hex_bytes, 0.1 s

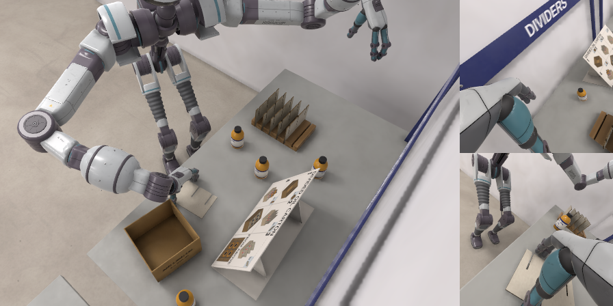R -180 1194 650, 4 100 0, 52 -2 85, 114, tips 21 -10 153, 34 124 155, 9 124 155. L 492 773 1024, 0 100 0, -46 0 89, 119, tips 21 13 152, 30 -130 154, 6 -130 154. Base. Camera 1213, 1 82 57, 100 -1 0

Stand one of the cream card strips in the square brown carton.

8008008008008008000F980181F8098017EE800800800800800800800800800800000800800800800800800800800800800800800
